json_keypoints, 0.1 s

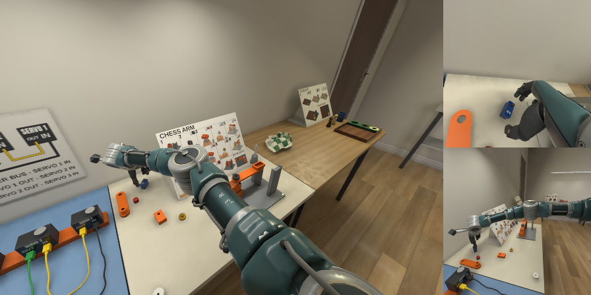R 775 -196 841, -1 0 -100, 69 -72 -1, 63, tips 15 8 124, 24 85 125, 6 85 125, -10 40 66, -22 39 59. Base. Head -44 33. Camera 120 -64 1369, 60 -58 -54, -70 -72 0
{"arm": {"points": [776.2, -196.2, 960.8, 746.3, -165.9, 841.2, 803.2, -225.7, 840.3], "thumb": [15.2, 7.9, 124.0], "index": [24.1, 85.5, 125.1], "middle": [5.9, 85.4, 124.9], "ring": [-9.9, 40.1, 65.7], "little": [-21.8, 39.5, 59.3]}, "base": [0.0, 0.0, 0.000], "head": [-0.769, 0.570]}

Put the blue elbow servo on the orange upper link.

{"arm": {"points": [782.1, -199.9, 956.5, 753.4, -170.0, 836.5, 810.3, -229.9, 836.5], "thumb": [14.8, 7.1, 124.0], "index": [24.1, 85.3, 125.1], "middle": [5.8, 85.5, 124.9], "ring": [-9.9, 40.1, 65.1], "little": [-21.6, 39.5, 59.3]}, "base": [-0.1, -0.1, 0.000], "head": [-0.768, 0.570]}
